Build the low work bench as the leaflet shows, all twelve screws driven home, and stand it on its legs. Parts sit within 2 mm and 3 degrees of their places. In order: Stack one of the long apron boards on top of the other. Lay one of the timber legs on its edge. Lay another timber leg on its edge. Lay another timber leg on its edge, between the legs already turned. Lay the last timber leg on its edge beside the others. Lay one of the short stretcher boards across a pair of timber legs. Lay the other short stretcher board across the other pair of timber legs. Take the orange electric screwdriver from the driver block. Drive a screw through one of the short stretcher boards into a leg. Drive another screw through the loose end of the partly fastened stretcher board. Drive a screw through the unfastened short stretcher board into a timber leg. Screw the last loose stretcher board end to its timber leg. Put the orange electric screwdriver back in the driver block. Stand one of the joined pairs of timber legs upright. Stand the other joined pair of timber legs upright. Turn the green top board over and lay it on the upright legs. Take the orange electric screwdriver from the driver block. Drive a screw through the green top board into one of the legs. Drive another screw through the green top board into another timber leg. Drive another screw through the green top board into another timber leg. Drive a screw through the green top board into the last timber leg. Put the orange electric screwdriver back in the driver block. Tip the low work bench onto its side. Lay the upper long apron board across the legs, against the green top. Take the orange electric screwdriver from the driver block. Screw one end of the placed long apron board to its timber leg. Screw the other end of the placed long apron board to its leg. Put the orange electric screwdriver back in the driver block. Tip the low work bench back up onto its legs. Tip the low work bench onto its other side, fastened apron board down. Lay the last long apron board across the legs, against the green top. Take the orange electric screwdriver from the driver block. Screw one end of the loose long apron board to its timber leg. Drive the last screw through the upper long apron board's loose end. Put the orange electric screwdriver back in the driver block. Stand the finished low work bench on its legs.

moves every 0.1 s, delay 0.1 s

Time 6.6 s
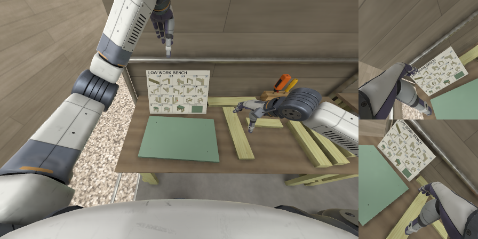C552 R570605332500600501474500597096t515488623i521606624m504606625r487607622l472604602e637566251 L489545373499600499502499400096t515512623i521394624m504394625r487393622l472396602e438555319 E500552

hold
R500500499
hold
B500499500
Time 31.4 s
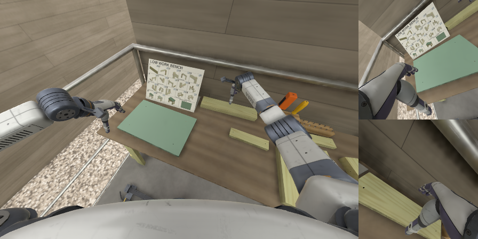C552 R588637407502600497536502593096t515488623i521606624m504607625r488607622l472605602e590585303 L426605333499600500476500403096t515512623i521394624m504394625r487393622l472396602e360561250 E500552

R496495486500497500500
R494490475500494500500
R492485466500492500500
R490481456500490501500
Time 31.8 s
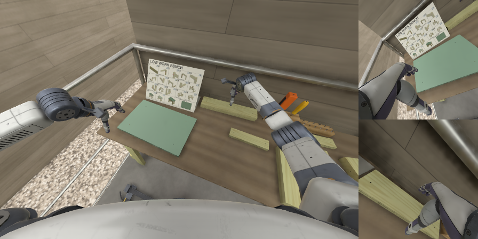C552 R586634400503600497531502595096t515488623i521606624m504607625r488607622l472605602e596588298 L426605332499600500476500403096t515512623i521394624m504394625r487393622l472396602e360561250 E500552

R488479450500488501500
R488479448500487501500
R488480447500487501500e537493464
R489480448499487501500
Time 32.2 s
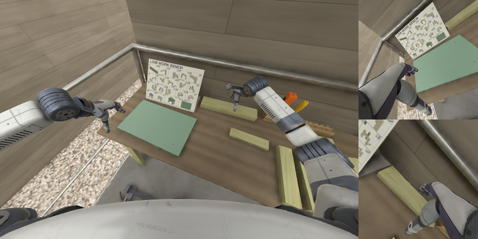C552 R581626381503600499515500599096t515488623i521606624m504607625r488607622l472605602e611590284 L426605333499600500476500403096t515512623i521394624m504394625r487393622l472396602e360561250 E500552

R489478449499487501500
R487477450499487501500
R485477450499487501500
R485477449500486501500
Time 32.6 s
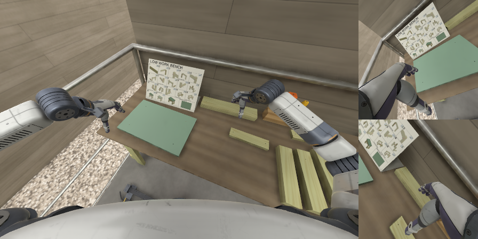C552 R576616360502600500497500600096t515488623i521606624m504607625r488607622l472605602e623585270 L426605333499600500476500403096t515512623i521394624m504394625r487393622l472396602e360561250 E500552

R486478449500487501500
R489481453499488501500
R493483460499490501500
R496488471499493501500
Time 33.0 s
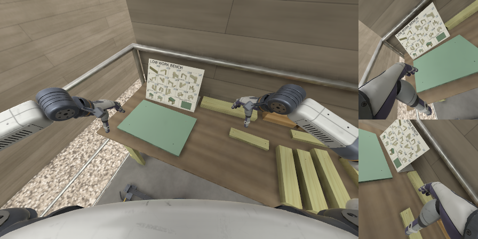C552 R571608340502600501480500598096t515488623i521606624m504607625r488607622l472605602e632576258 L426605333499600500476500403096t515512623i521394624m504394625r487393622l472396602e360561250 E500552

R497492481500495501500
R498496491
hold
hold
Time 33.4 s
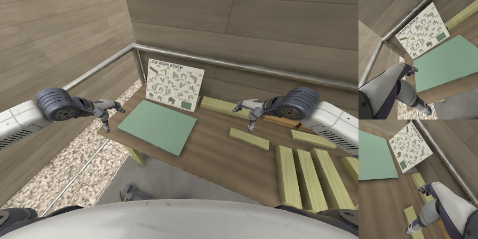C552 R570605333501600501474499597096t515488623i521606624m504607625r488607622l472605602e636569252 L426605333499600500476500403096t515512623i521394624m504394625r487393622l472396602e360561250 E500552

hold
hold
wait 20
B499499500
B498496498
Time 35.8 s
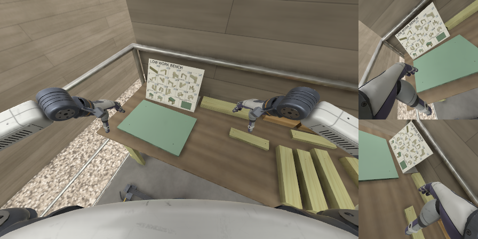C552 R570605333501600501474500597096t515488623i521606624m504607625r488607622l472605602e636569252 L426605333499600500476500403096t515512623i521394624m504394625r487393622l472396602e360561250 E500552

B496490495
B493482492
L503499499500500501500 B490475489
L503499499 B488469486
